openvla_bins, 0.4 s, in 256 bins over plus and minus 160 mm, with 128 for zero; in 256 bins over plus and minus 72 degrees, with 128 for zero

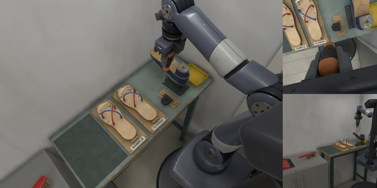R 96 -124 718, 0 51 86, 71 -60 36, 29. Base. Camera 884, -7 -55 -83

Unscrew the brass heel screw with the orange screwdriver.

159 94 148 126 131 127 0 128 128 128
